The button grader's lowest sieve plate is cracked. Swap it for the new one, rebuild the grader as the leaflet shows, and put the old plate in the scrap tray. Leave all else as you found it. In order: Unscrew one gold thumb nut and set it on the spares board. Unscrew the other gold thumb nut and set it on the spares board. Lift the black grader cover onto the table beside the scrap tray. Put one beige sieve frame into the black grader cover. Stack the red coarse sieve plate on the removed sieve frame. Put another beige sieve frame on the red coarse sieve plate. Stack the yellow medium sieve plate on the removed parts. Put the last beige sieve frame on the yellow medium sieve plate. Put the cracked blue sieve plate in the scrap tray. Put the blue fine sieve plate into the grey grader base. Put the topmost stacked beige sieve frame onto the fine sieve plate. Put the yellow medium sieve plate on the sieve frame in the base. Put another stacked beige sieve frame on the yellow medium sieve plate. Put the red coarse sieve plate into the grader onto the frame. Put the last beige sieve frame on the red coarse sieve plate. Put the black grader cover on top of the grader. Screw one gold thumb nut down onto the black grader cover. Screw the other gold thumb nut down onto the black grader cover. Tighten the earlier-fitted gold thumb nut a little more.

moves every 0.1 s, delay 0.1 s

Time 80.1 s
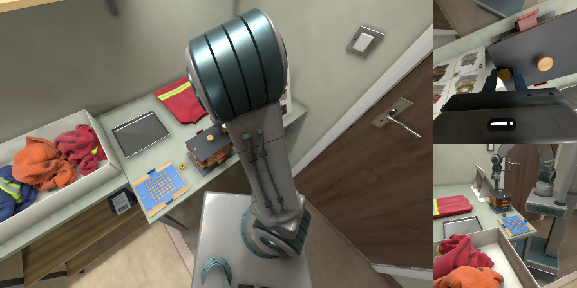C557 R508644362501600499408501461034e506528296 E506557

hold
R501501499500500500466
hold
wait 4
R500500498500491500500
R500500498500481500500
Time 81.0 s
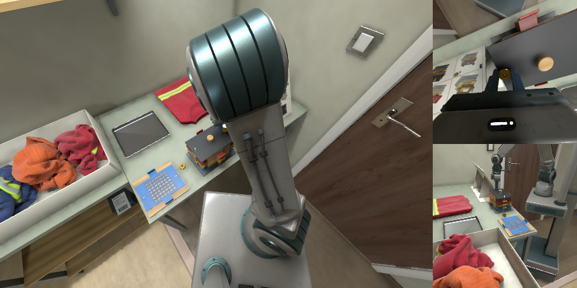C557 R508644362501600500408501461026e506528296 E506557

R500500498500466499500
R500501498500453499500
R500501498500447499500
R500501498500446500500
R500501498499446500500
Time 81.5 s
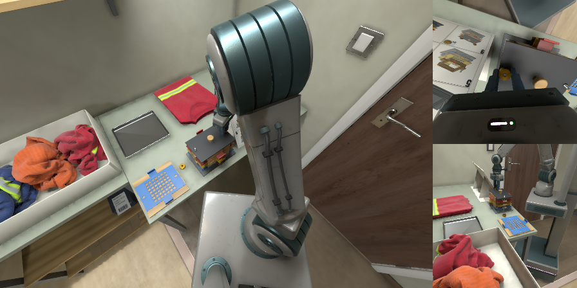C557 R508644362502600501455501410026e511526297 E506557

R501501498499446500500
R501501498500446500500
R501501498500446499500
R501501498499447499500
R502501498499447499500
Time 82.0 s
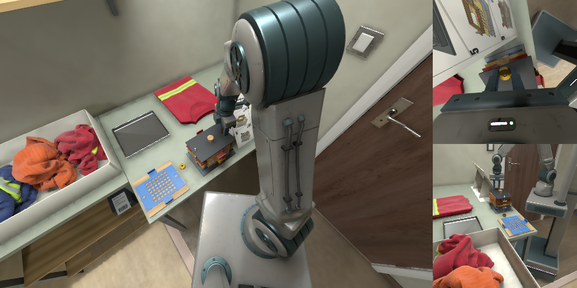C557 R509644361501600502547502412026e518524299 E506557

R501502498499446500500
R502502498499446500500
R502502498499447499500
R502502498499449499500
R501502498499459499500
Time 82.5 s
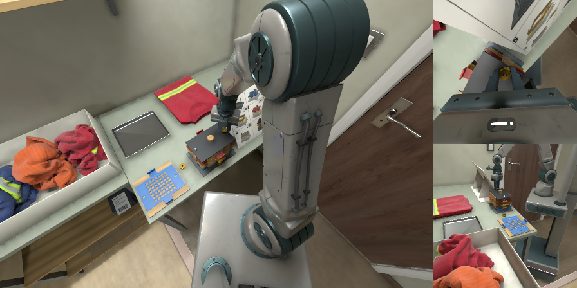C557 R510644361499600502599501486025e524524300 E506557

R501502498499469499500
R501502498500465499500
R500502499500454499500
R500501499500448499500
R500501499500446499500
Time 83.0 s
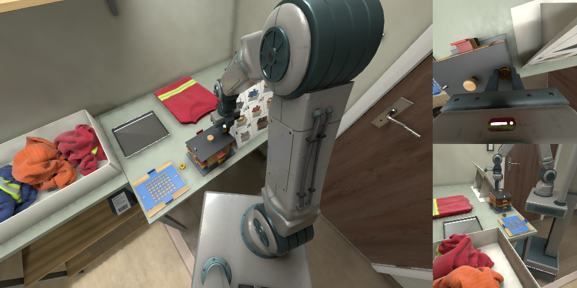C557 R510644362499600501584500555025e528524301 E506557

R500501499500446499500e505501502
R499501499500446499500
R499501498500447499500
R499501498500447499500
R499501498500446500500
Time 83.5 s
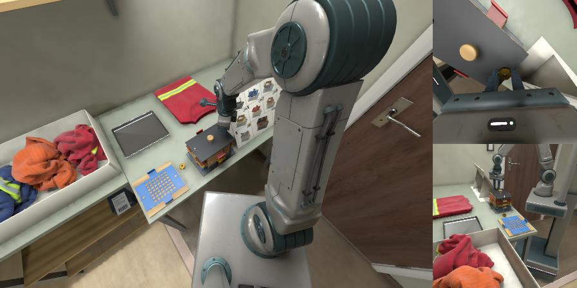C557 R509644362499600500504500600025e531524303 E506557

R499501498499446500500
R499501498499446500500
R499501498499446500500
R499501498499447500500
R499501497500449499500
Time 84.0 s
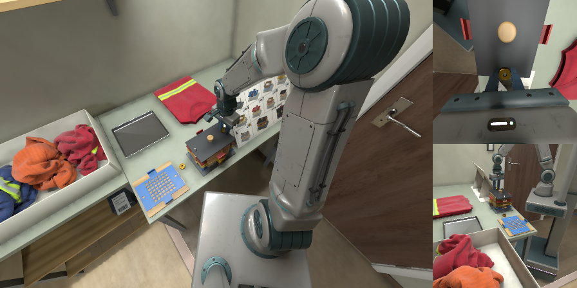C557 R509644363500600499421500561025e536524304 E506557

R499500497500459499500
R499500497499472500500
R500500497499486500500
hold
hold
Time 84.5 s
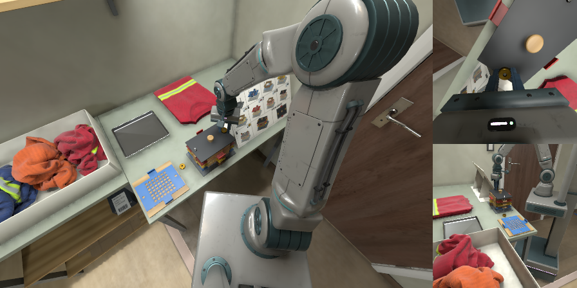C557 R508644363500600500401500514025e540524305 E506557

R500500497499499500514
R500500497499499500513
hold
hold
hold
hold
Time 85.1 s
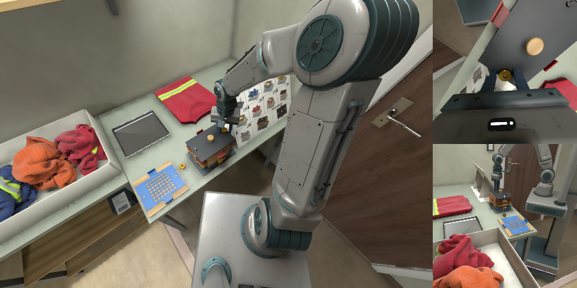C557 R508644362500600499401501513038e540524306 E506557

R500500501500509500500
R501501502500519500500
R500501501500534500500
R500500500500546500500
R499500499500553500500
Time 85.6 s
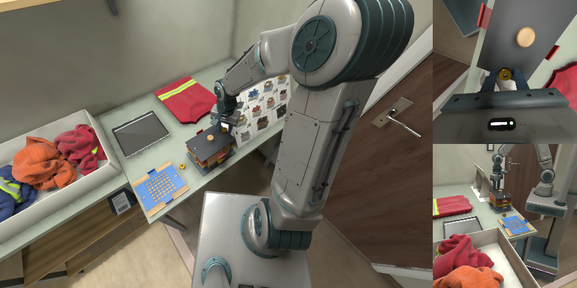C557 R508644363500600499411500546038e539524306 E506557

R499500500500554500500
R499500500500554500500
R499500500500554500500
R500500500500554500500e487499496
R500500500500554500500
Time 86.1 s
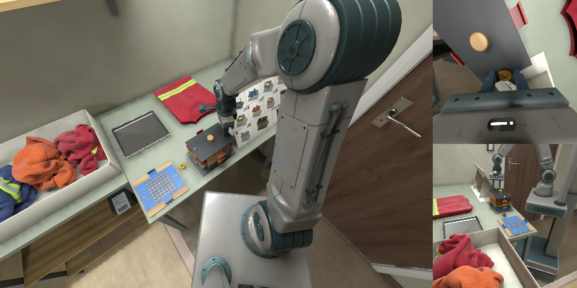C557 R509644363499600500488500599038e534524304 E506557

R500500500500554500500
R501500500500555500500
R501500500500555500500
R500500500500554500500
R500500500500554500500
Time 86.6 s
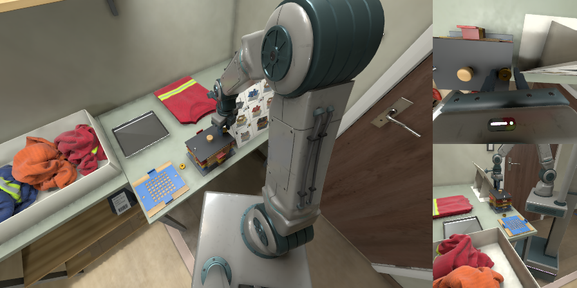C557 R510644362499600501575500566038e528524302 E506557

R500500500500554500500
R500500500500554500500
R500500500500554500500
R500500500500554500500
R500500500501554500500
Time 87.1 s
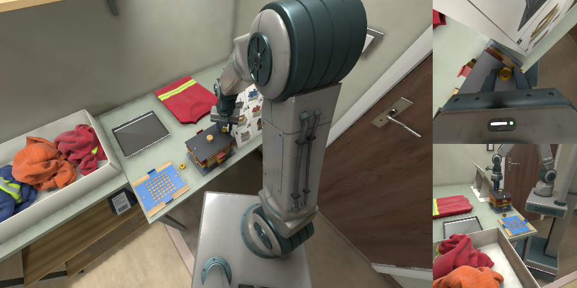C557 R509644361500600501597500475038e524524301 E506557

R500500500501554500500
R500500500500554500500
R501500500500555500500e486502496
R501500500500555500500
R500500500501554500500
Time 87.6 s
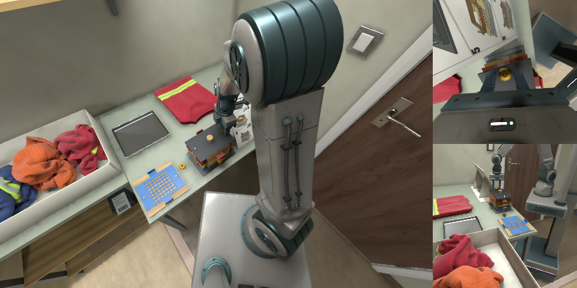C557 R509644361502600501533501406038e518525299 E506557

R500500500501554500500
R500500500500554500500
R500500500500554501500
R500500500500554500500
R500500499500552500500
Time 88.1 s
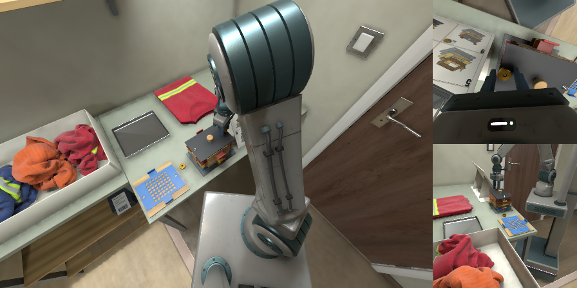C557 R508644362501600500441501419038e512526297 E506557

R500501500500541500500
R501500500501527500500
R501500500500513500500
R500501500500505500500
hold
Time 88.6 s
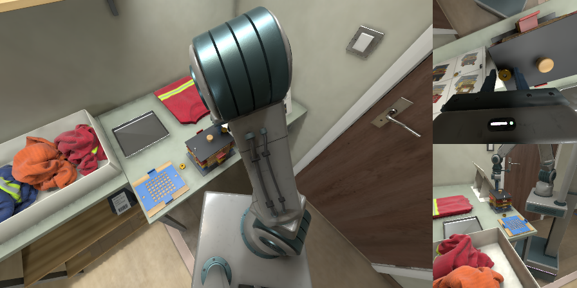C557 R508644362501600499408501461038e507527296 E506557

hold
hold
hold
R500500500500499500462
hold
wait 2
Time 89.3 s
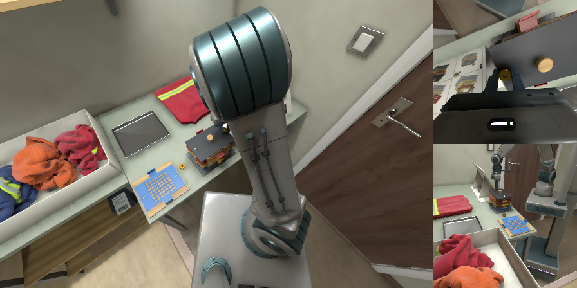C557 R508644362501600499408501461027e507527296 E506557

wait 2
R500500500500492500500
R500500500500482500500
R500500500500467500500
R500500500500455500500
R500500500500449500500
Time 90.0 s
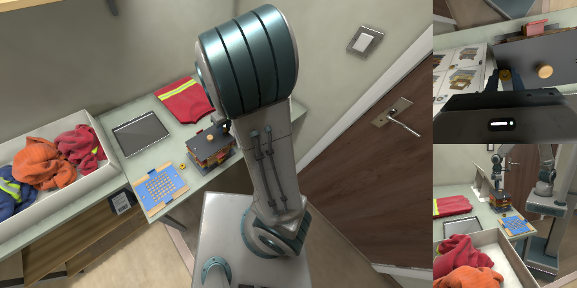C557 R508644362501600500421501439027e509527296 E506557

R500500500500447500500
R500500500500447500500
R500500499500447500500
R500500499500447500500
R500501499500447500500
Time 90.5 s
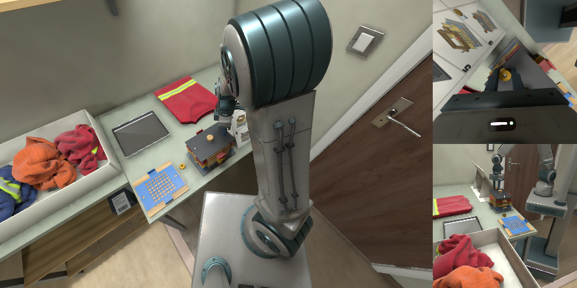C557 R509644361501600501502501400027e516525298 E506557

R500500499500447500500
R500500499500447500500
R500500499500448500500
R500500499500448500500
R500501499500447499500
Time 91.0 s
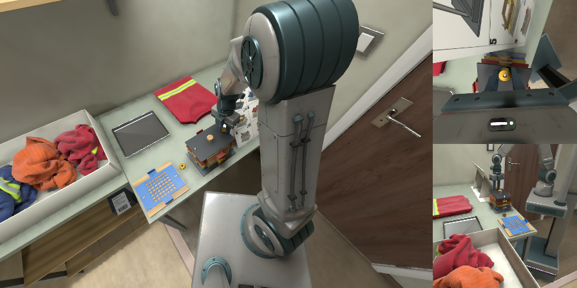C557 R509644361500600502583501444027e522524300 E506557

R500501499500449499500
R500500498500460500500
R500500498499470500500
R500500498499465500500e502500501
R500500498499455500500
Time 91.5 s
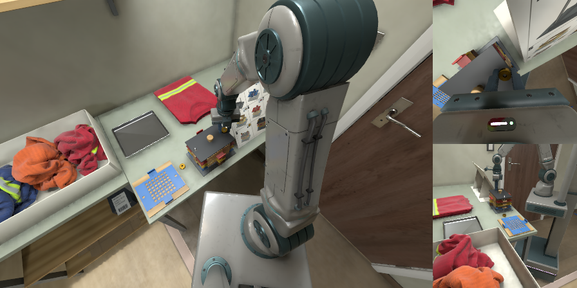C557 R510644362499600502598500518027e526524301 E506557

R500500499500449499500
R501500499500448499500
R501500499500447499500
R501500499500447499500
R501500499500447499500
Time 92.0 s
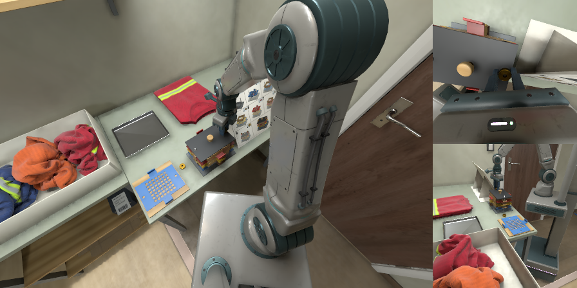C557 R510644362498600501549500587027e530524302 E506557

R501500499500447499500
R501500499500447499500
R501500499500448500500
R502500499500448500500
R502500500500447499500
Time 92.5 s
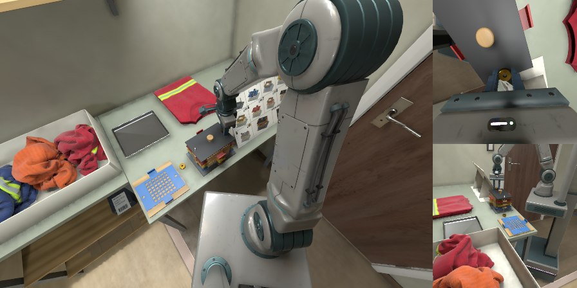C557 R509644363499600499457500590027e535524304 E506557

R501501500500447499500
R501501500500450500500
R501501500499460500500
R501501500500473500500
R501501500500486500500
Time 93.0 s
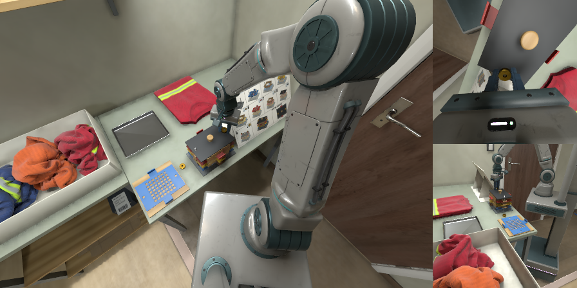C557 R508644363500600499405500530027e540524306 E506557

hold
R500501500
hold
R500501500500501500515
R500501500500501500512
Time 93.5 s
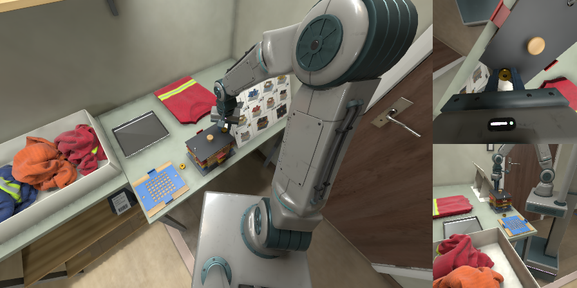C557 R508644362500600499401501512027e540525306 E506557

hold
hold
hold
hold
R500500501500508500500
R500500501500519500500
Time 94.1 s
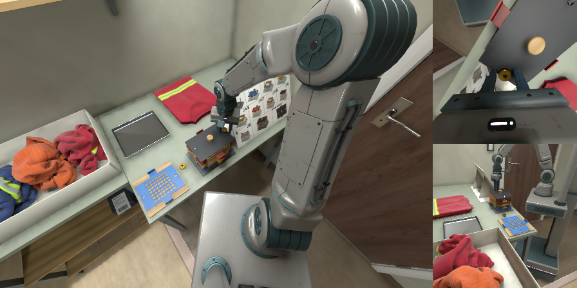C557 R508644362500600499401501514039e540525306 E506557

R500500500500534500500
R500500500500546500500
R500500500500553500500
R500499500500554500500
R500499500500554500500e487498495
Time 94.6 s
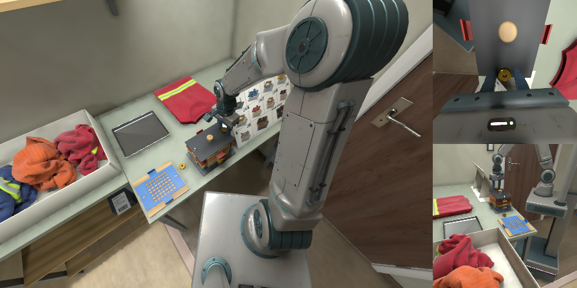C557 R509644363500600499435500576039e537524305 E506557

R500499500500554500500
R500500500500554500500
R500500500500554500500
R500500500500554500500
R500500500500555500500
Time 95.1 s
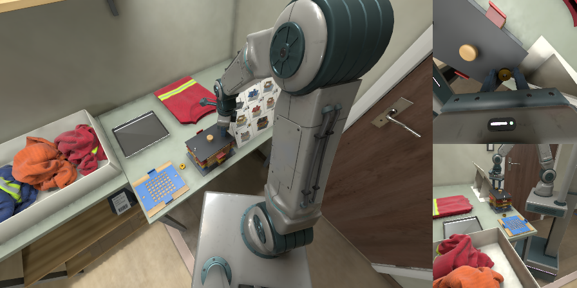C557 R509644363499600500526500597039e531524303 E506557

R500500500500555500500
R500500499500554500500
R500500499500554500500
R501500500500554500500
R501500500500554500500
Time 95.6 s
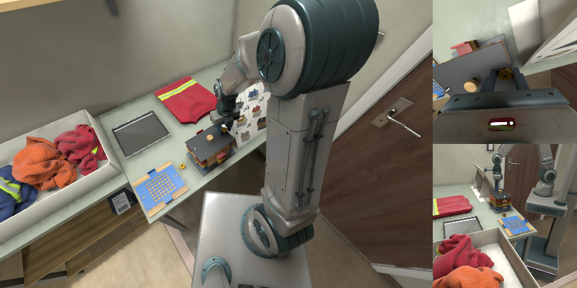C557 R510644362499600501595500532039e527524302 E506557

R500500500500554500500
R500500500500554500500
R500500500500554500500
R500500500501554500500
R500500500501554500500e487502495
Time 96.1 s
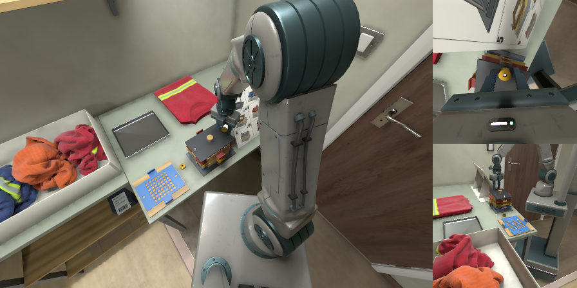C557 R509644361500600501586500448039e522524300 E506557

R500500499500554500500
R500500499500554500500
R500500500500555500500
R500500500500555500500
R500501501501554500500
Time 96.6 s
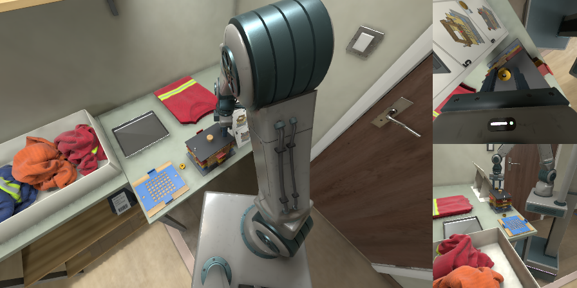C557 R508644361502600500495500400039e516525298 E506557

R500501500501554500500
R501500500500554500500
R501500500500552500500
R500500500501541500500
R499500500501527500500
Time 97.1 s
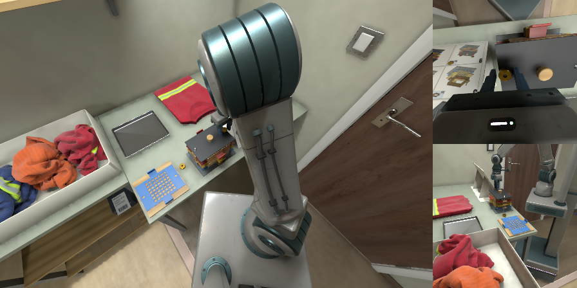C557 R508644362502600499416501445039e509527296 E506557

R500500500500513500500
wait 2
R500500500500500500500
hold
R500500500500500500462
hold
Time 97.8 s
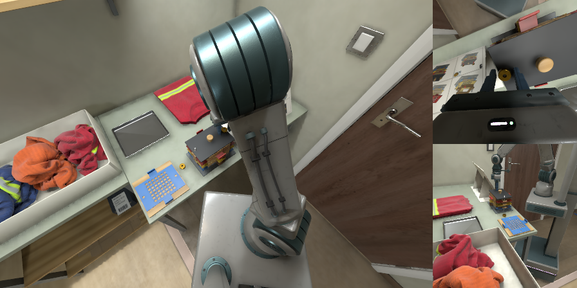C557 R508644362501600499408501461039e507527296 E506557

hold
hold
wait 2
R500499500500492500500
R500499500500481500500
R500499500500467500500
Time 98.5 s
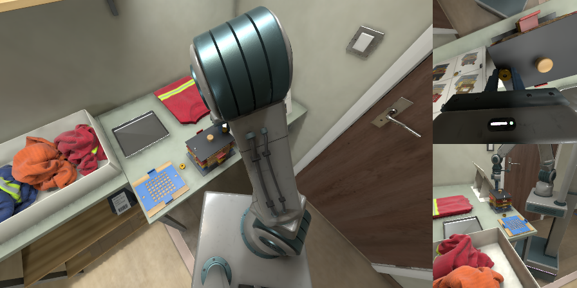C557 R508644362502600500410501457027e507527296 E506557

R500499500500455500500
R500499500500449500500
R500498500500447500500
R500498500500447500500
R500498500500447500500
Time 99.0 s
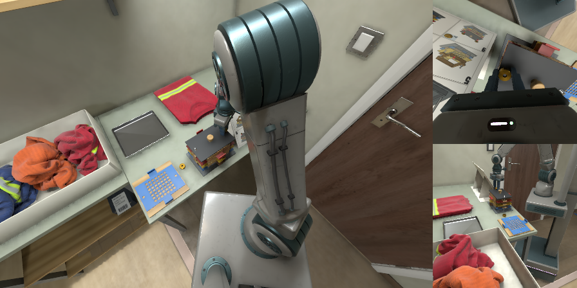C557 R508644361502600501465501406027e514525297 E506557

R500499500500447500500
R500499500500447499500
R501499500500447499500
R500499500500448500500
R500499500499448500500
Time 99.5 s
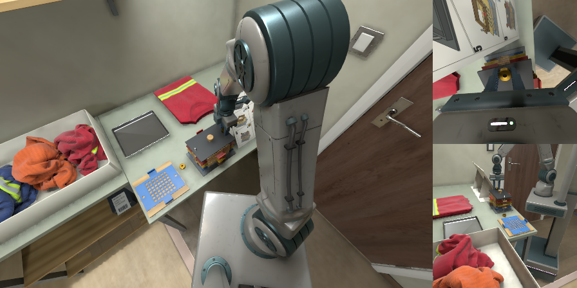C557 R509644361501600502556501417027e520524299 E506557

R500500499499447499500e505499502
R500500499500447499500
R500500499500449499500
R500500500499460499500
R500499500499470499500
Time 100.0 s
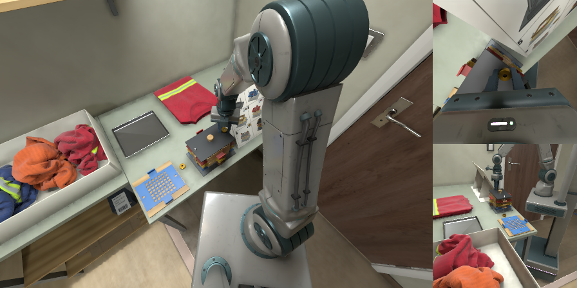C557 R510644362499600502600501496027e524524300 E506557

R500499500500465499500
R500499499500455500500
R500499499500449500500
R500499499500447500500
R500499499500447500500
